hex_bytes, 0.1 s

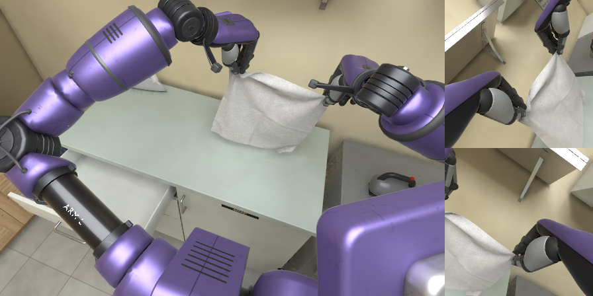R 394 506 660, 3 92 38, 37 -36 86, 0, tips 26 72 218, 38 92 221, 6 87 219, -22 88 213, -48 92 192. L 85 477 774, 12 92 37, -77 32 -55, 0, tips 25 -73 217, 38 -89 220, 7 -89 219, -22 -88 213, -48 -92 191. Camera 1807, 4 77 64, 100 -6 0

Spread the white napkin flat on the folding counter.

8078547CB7D67B07ECFFF8008008008008008008008008008008008008008008007DA7F783180B7F182AFFF800800800800800800800800800800800800800800800
